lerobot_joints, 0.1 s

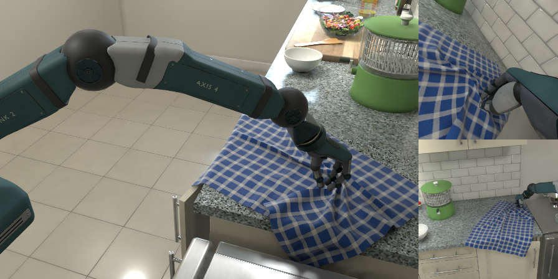R joints 64 53 60 29 0, 406 -667 973, 1 -1 -100, 44 -90 1, 3, tips 15 38 124, 21 55 125, 4 55 125. Torso joints 631. Camera -310 -640 1523, 79 27 -55, 33 -94 1
{"j1.pos": 63.7, "j2.pos": 53.4, "j3.pos": 60.1, "j4.pos": 28.7, "j5.pos": 0.5, "grip.pos": 3, "thumb_x.pos": 14.8, "thumb_y.pos": 37.7, "thumb_z.pos": 124.1, "index_x.pos": 21.3, "index_y.pos": 55.4, "index_z.pos": 125.2, "middle_x.pos": 4.1, "middle_y.pos": 55.3, "middle_z.pos": 125.0, "t1.pos": 630.7}

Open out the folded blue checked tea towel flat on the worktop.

{"j1.pos": 65.9, "j2.pos": 50.6, "j3.pos": 67.5, "j4.pos": 24.5, "j5.pos": 0.3, "grip.pos": 4, "thumb_x.pos": 14.9, "thumb_y.pos": 37.3, "thumb_z.pos": 124.9, "index_x.pos": 21.3, "index_y.pos": 55.4, "index_z.pos": 125.1, "middle_x.pos": 4.1, "middle_y.pos": 55.4, "middle_z.pos": 125.0, "t1.pos": 630.6}
